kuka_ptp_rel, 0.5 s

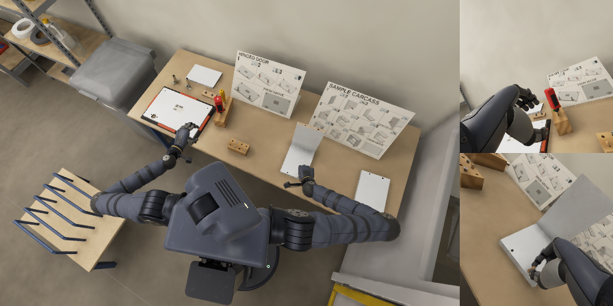R joints 28 69 -81 115 -8 -43 89, 408 -293 44, 10 1 -99, 99 8 11, 0, tips 15 37 124, 16 56 126, 7 45 63, -10 43 56, -22 41 51. L joints -7 67 -24 126 -29 -29 103, 499 261 244, 60 -31 -74, -78 -3 -62, 49, tips 15 -15 124, 21 -79 125, 4 -79 125, -12 -79 122, -28 -82 109. Torso joints 820. Base. Camera -19 -124 1282, 38 17 -91, 16 -98 -11

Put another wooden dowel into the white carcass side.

R: PTP_REL {A1 -0.14, A2 -0.31, A3 0.02, A4 -0.41, A5 -0.21, A6 0.10, A7 0.10}
R: GRIP(0.3)
R: SET_thumb({thumb_x -1.3, thumb_y -9.9, thumb_z 2.7})
R: SET_index({index_x -1.0, index_y 9.9, index_z 2.8})
L: PTP_REL {A1 0.10, A2 -0.02, A3 -0.07, A4 -0.04, A5 0.07, A6 0.01, A7 -0.06}
L: GRIP(49.6)
